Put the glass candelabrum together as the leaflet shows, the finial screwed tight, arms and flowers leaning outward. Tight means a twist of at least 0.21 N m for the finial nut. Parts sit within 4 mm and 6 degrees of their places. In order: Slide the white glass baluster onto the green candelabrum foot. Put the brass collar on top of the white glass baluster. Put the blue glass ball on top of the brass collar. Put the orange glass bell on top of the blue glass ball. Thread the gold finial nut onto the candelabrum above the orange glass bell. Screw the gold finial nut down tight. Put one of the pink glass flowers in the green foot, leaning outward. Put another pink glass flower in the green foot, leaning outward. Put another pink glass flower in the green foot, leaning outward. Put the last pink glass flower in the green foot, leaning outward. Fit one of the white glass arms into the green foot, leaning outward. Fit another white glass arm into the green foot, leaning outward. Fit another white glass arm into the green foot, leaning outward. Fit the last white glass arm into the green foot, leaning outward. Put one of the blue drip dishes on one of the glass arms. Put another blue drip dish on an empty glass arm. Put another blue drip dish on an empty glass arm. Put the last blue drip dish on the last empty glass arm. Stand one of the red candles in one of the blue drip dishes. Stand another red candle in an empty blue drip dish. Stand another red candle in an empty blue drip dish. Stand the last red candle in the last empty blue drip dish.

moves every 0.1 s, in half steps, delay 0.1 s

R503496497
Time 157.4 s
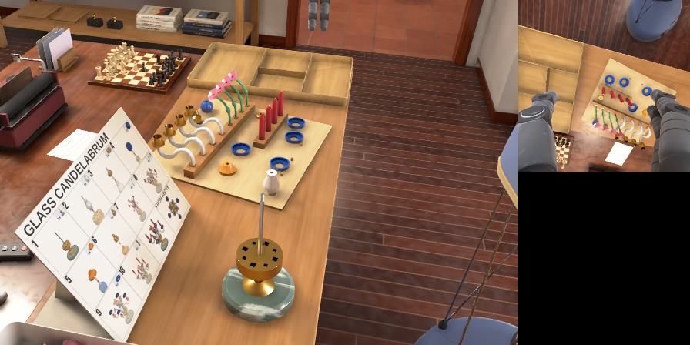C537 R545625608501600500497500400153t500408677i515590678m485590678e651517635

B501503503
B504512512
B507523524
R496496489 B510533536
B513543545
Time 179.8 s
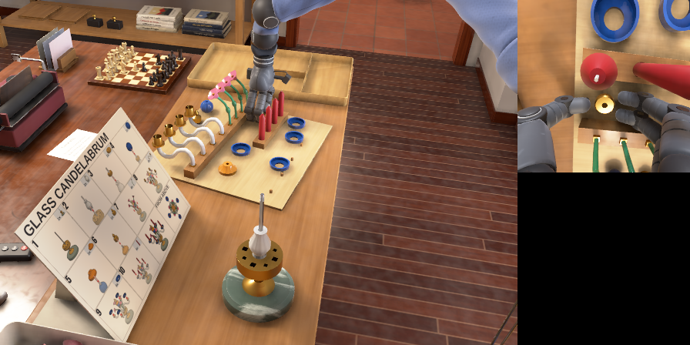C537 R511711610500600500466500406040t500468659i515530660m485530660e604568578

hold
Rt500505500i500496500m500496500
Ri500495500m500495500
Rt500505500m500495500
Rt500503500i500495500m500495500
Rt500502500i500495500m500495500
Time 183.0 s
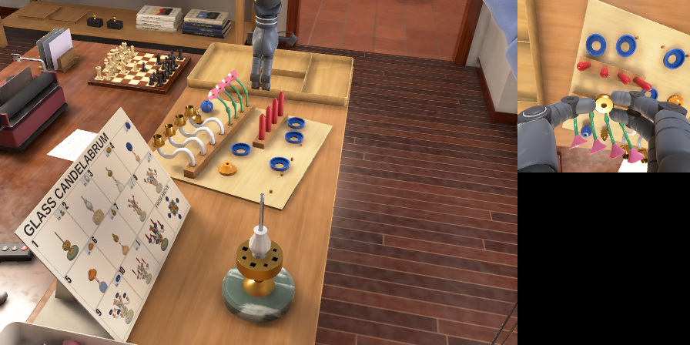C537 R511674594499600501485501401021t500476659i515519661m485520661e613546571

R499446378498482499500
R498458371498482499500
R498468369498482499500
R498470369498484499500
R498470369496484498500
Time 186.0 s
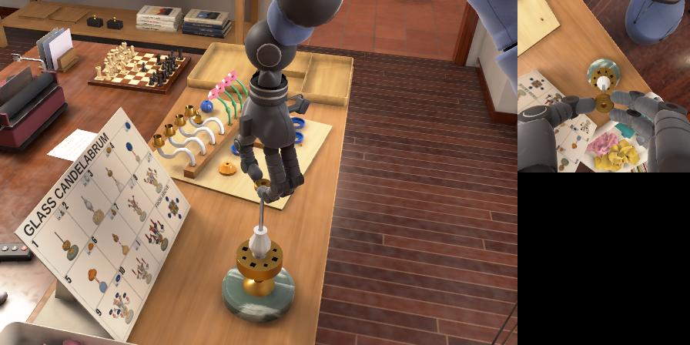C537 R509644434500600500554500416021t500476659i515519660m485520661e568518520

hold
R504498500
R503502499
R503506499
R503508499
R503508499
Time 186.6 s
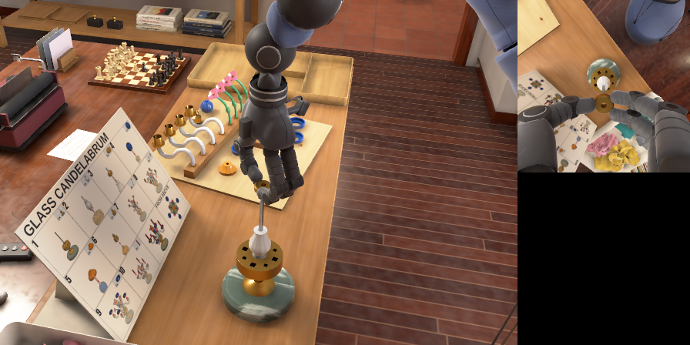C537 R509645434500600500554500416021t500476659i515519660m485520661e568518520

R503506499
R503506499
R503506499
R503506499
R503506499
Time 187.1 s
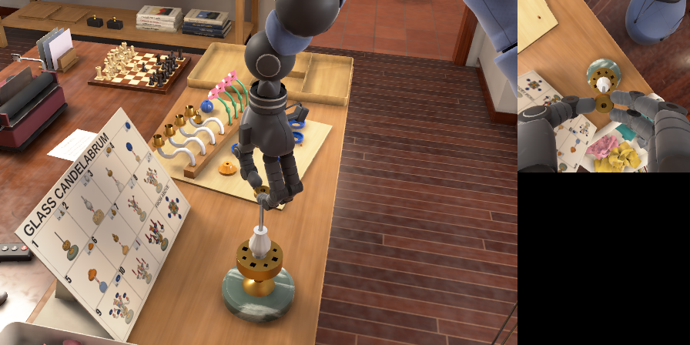C537 R509648434500600500554500416021t500476659i515519660m485520661e567520520

R503506499
R503508499
R503508499
R503506499
R503504499
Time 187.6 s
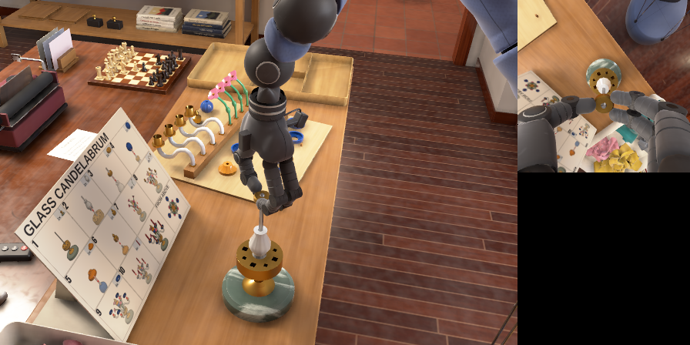C537 R508651434500600500554500416021t500476659i515519660m485520661e565521520

hold
hold
hold
R503510499
R503528499
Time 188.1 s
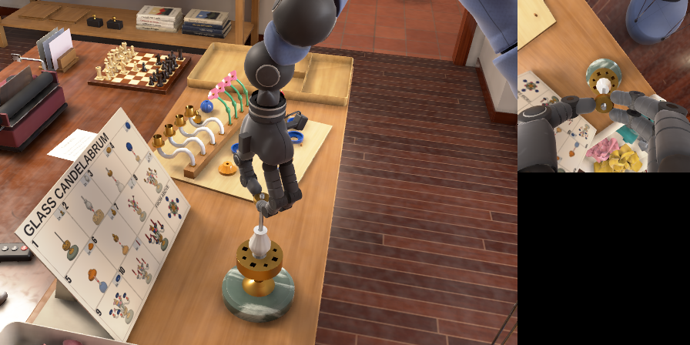C537 R508652434500600500554500416021t500476659i515519660m485520660e565521520

R503540499
R503544499
R504544500
R504540500
R504528500
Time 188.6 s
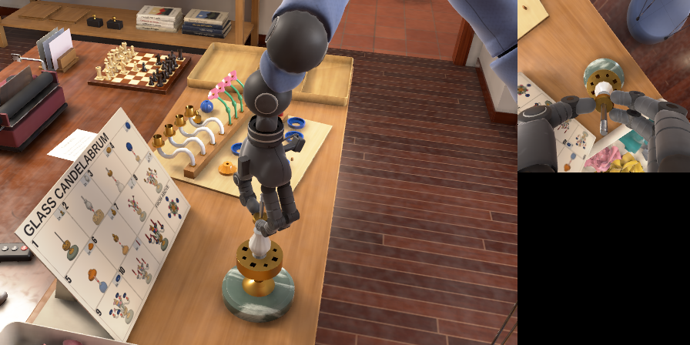C537 R509664434500600500554500416021t500476659i515519660m485520660e559526519

R503518499
hold
hold
R503496499
Rt500507498i500491495m500491496
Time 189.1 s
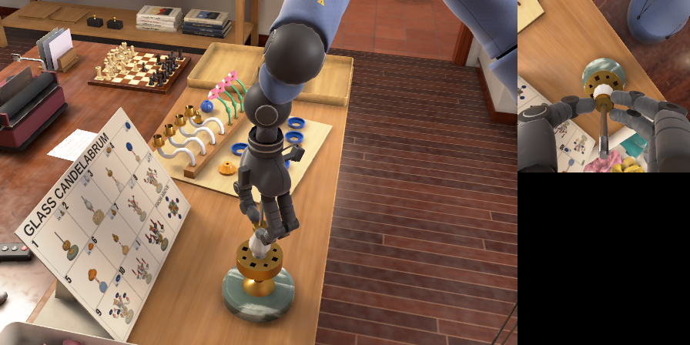C537 R509668434500600500554500416021t500476659i515519660m485520660e557528518

Rt500505498i500493496m500493496
Rt500502499i500498499m500498499
Rt500500499i500501500m500501500
Rt500498499i500503500m500503500
R503496499500502500500t500497500i500504500m500504500
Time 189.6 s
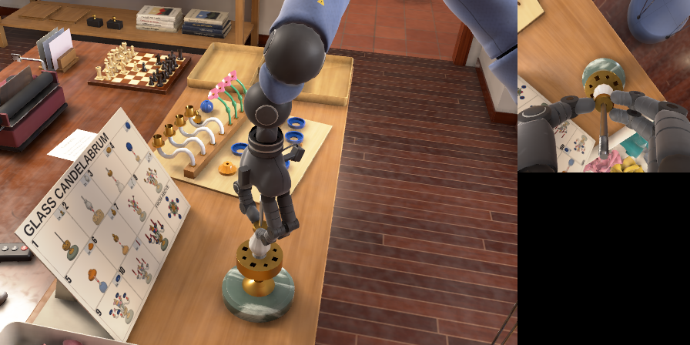C537 R509668434500600500554500416022t500475659i515520660m485520661e557528518

Rt500497500
Rt500499500i500503500m500503500
Ri500502500
Rt500501500
R503494499t500498500i500504500m500503500
R503480499t500492501i500509500m500509500
R503460499t500492500
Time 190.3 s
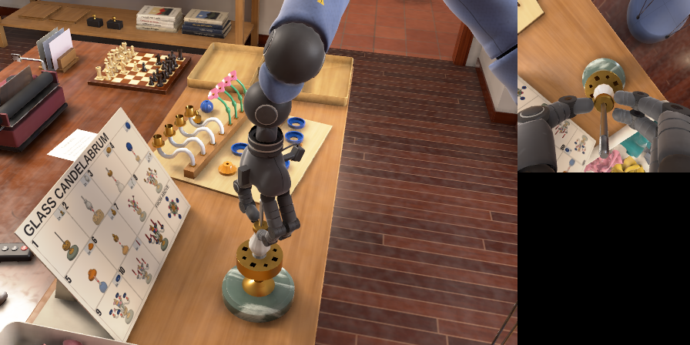C537 R509668434500600500554500416030t500473659i515525660m485525661e557528518

R504436500i500506500
R504418500
R505406498500498500500
R503400499500494500500
R501388503500486500500m500500499e539472507
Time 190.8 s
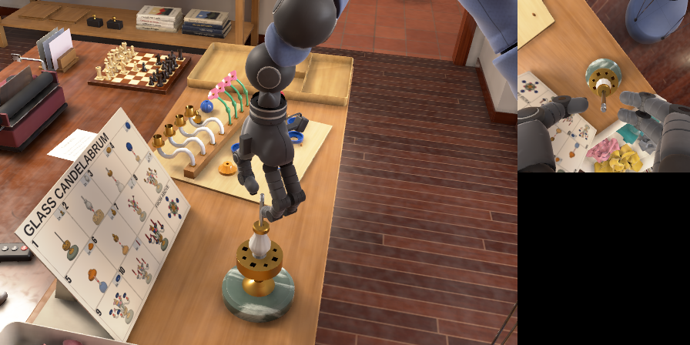C537 R509650434499600499554500416046t500465658i515533660m485534661e566521521

R499382511503476499500e532486517
R494396541503470499500e538492526
R488422574503466499500e553484529
R482456602503466499500e556486532
R478488620503470499500e545502541
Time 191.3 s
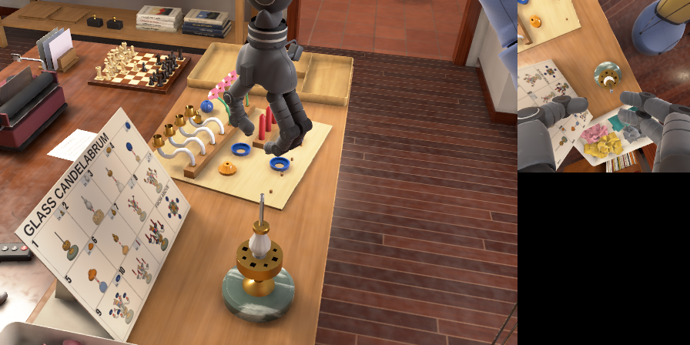C537 R507622443499600499572500431046t500465658i515533660m485533660e580515527

R475506627503472499500
R474510629504474502500
R476512628504474502500
R477510626504472502500
R475510625504472502500e526498514
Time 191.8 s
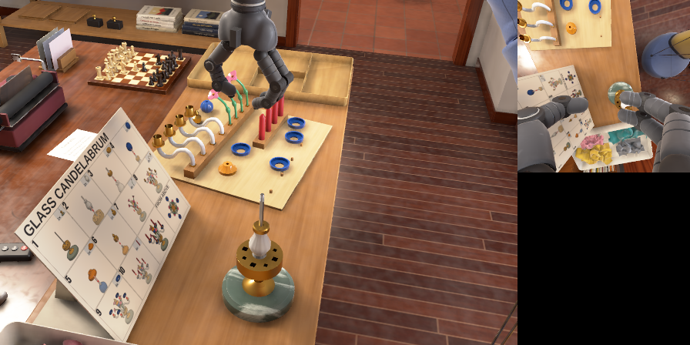C537 R499623478500600498588499453046t500465658i515533660m485533660e591519541

R476510628504474502500e523492506
R476510628504474502500
R476512628504474502500
R476512630504474502500
R476510630505472503500
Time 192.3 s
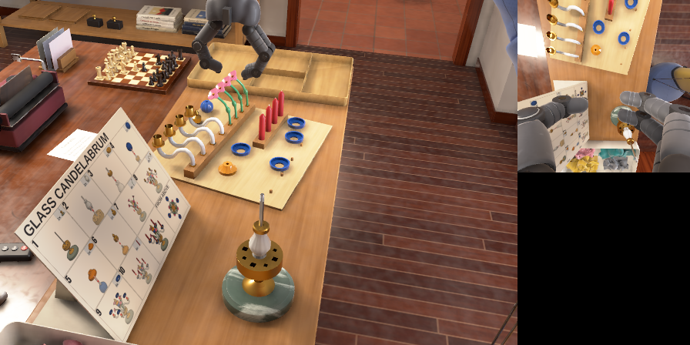C537 R491626513500600498597499477046t500465658i515533660m485533660e598520545

R476510628505472503500
R477510626504474502500
R476510628504474502500
R476510628504474502500
R476510630504472502500
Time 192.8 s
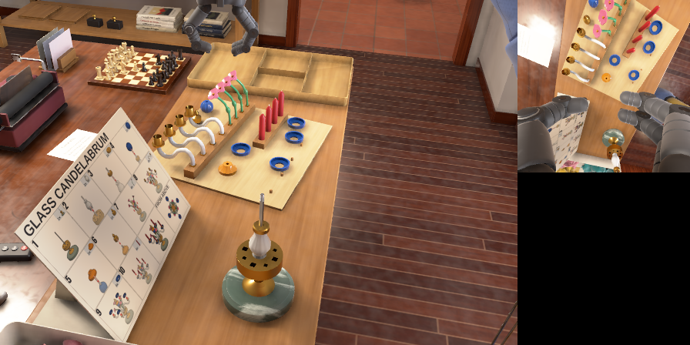C537 R483630548500600498600500503046t500465658i515533660m485533660e595521545

R476510630504472502500
R476514628504474502500
R479520627505474503500
R478532624505474503500
R478544620504476502500
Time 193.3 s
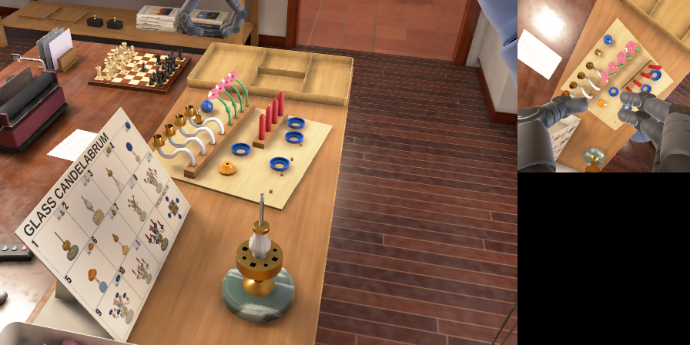C537 R476634583500600499596500529046t500465658i515533660m485533660e582525542

R480564610504478502500
R484584596504480502500
R489600576504484502500
R494612557504488502500
R497620536503492503500
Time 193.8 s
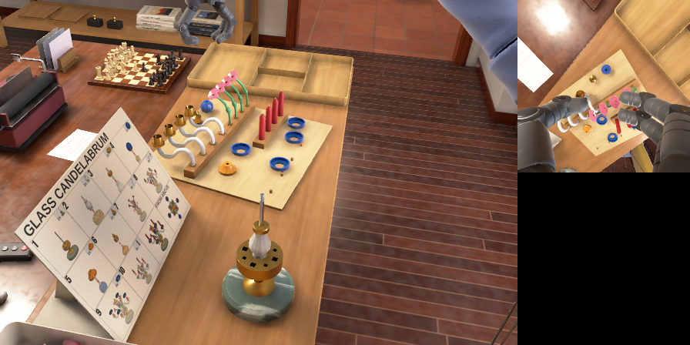C537 R469654611501600499588500547046t500465658i515533660m485533660e566544544

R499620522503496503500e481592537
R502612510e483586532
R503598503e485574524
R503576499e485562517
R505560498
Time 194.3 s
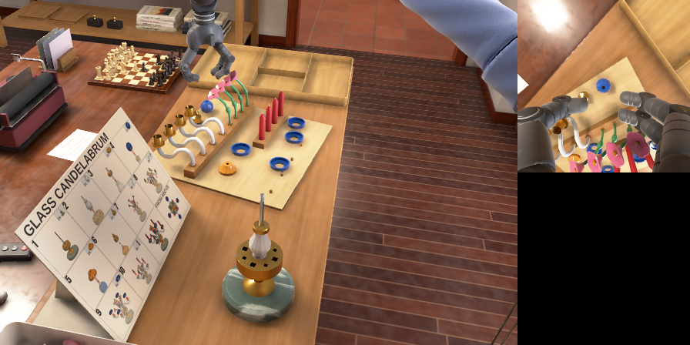C537 R468685617501600499586500551046t500465658i515533660m485533660e561563552

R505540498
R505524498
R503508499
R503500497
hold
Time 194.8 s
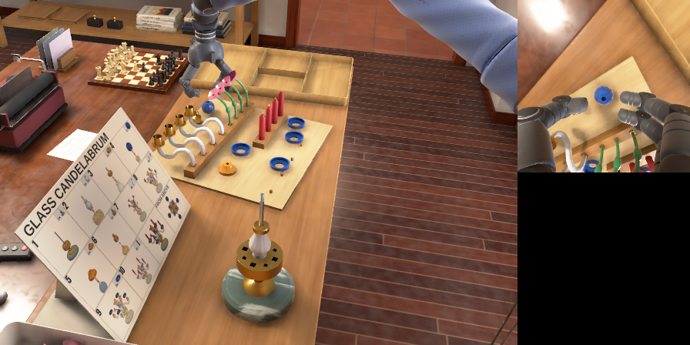C537 R468696617500600500586500551046t500465658i515533660m485533660e561569554

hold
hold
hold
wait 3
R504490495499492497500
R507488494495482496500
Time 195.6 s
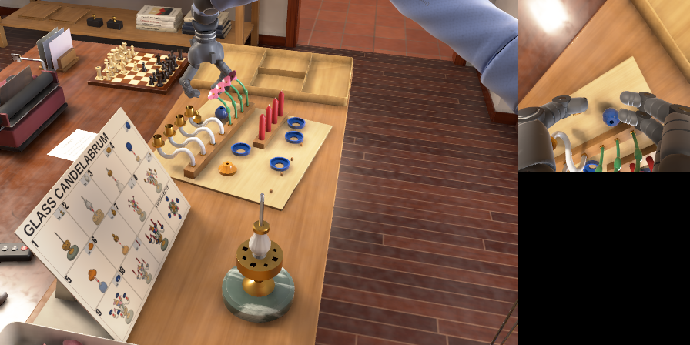C537 R468696617500600500586500552046t500465658i515533660m485533660e561569554

R510486492492472494500
R517488488489466491500
R524492482487458490500
R527496479483452490500
R527496479482456492500
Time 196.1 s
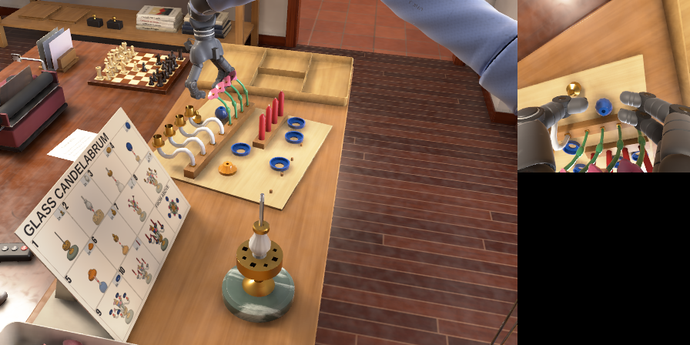C537 R472695615509599493568499573046t500465658i515533660m485533660e555568548

R526500481484462492500
R523500484485468495500
R517502486488476497500
R513504491492484498500
R508504493494490499500
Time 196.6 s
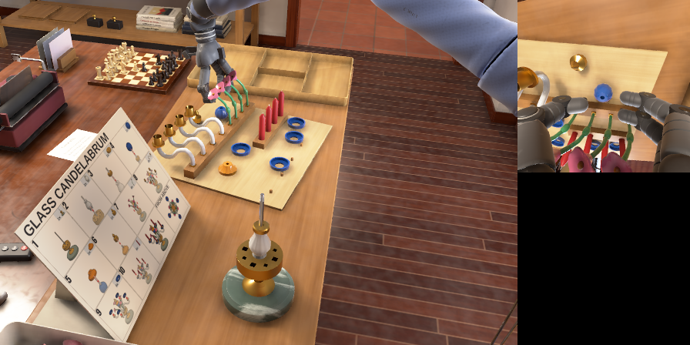C537 R478696610520597483538509592046t500465658i515533660m485533660e551569545

hold
hold
hold
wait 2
R505510498
R505522498
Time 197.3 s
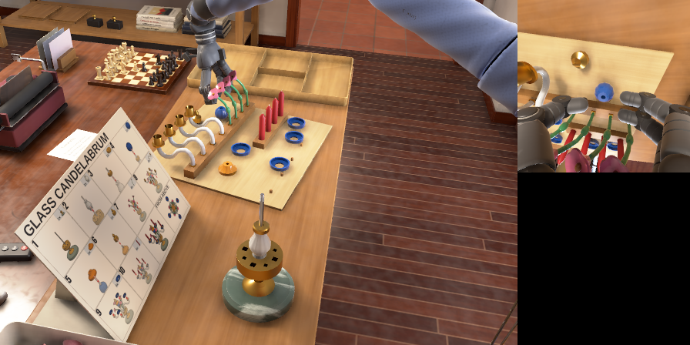C537 R478697609521596481535510593046t500465658i515533660m485533660e550570545

R509532495
R510534492
R510532492
R510524493
R508518493
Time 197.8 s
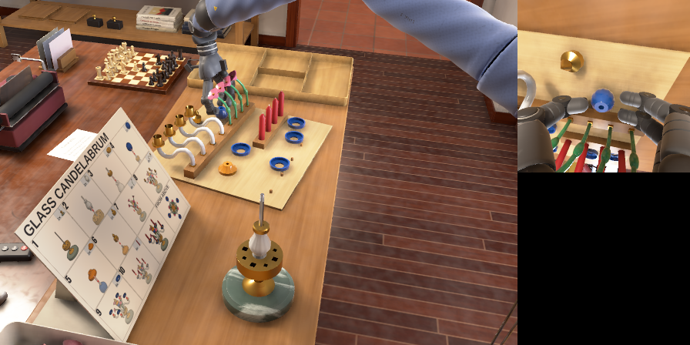C537 R480706609521596481535510593046t500465658i515533660m485533660e550574546

R505510494
R504504495
hold
hold
Rt500503500i500496500m500496500
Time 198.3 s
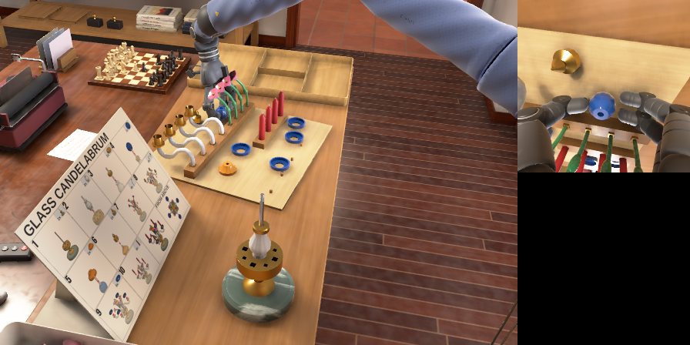C537 R480709608521596482535510593046t500465658i515533660m485533660e550575547

Rt500504500i500495500m500495500
Rt500503500i500495500
Rt500501500i500495500m500495500
R503494497i500495500m500495500
Ri500495500m500495500
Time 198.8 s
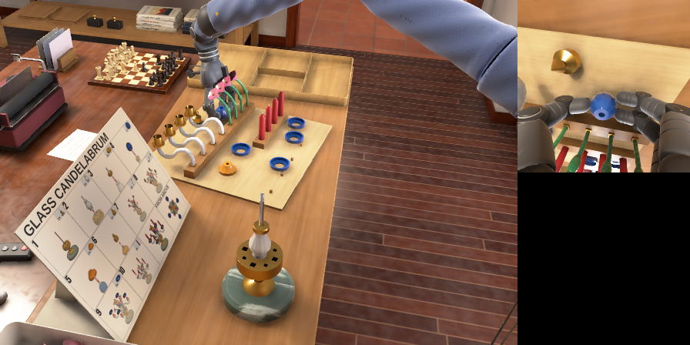C537 R480709608521596481535510593037t500468659i515527660m485528660e550575547

Ri500495500m500495500
Rt500501500i500499500m500500501
Rt500504499i500499499m500499499
Rt500507497i500497498m500497498
Rt500509496i500495497m500495497
